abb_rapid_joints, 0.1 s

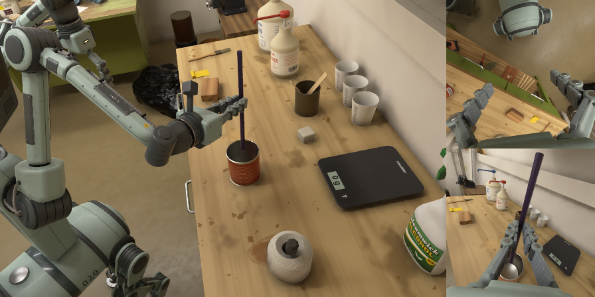R joints 152 -9 100 120 107 86 -113, 480 -500 1111, 97 1 -26, 0 -100 0, 11. L joints 122 9 -71 83 -58 114 -93, 404 -56 1083, 0 0 -100, 0 100 0, 116. Torso joints 230. Camera -21 -898 1591, 53 49 -69, 59 -80 -12
T_ROB_R: MoveAbsJ [152.0,-8.5,100.4,120.0,107.1,86.3,-113.2], vmax, fine, tool0;
T_ROB_R: g_MoveTo 10.6;
T_ROB_L: MoveAbsJ [122.1,8.7,-71.2,83.2,-58.2,114.0,-93.0], vmax, fine, tool0;
T_ROB_L: g_MoveTo 116.0;
Set_torso [229.9];

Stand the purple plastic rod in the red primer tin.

T_ROB_R: MoveAbsJ [149.4,-6.1,103.3,122.4,110.6,86.6,-118.9], vmax, fine, tool0;
T_ROB_R: g_MoveTo 0.0;
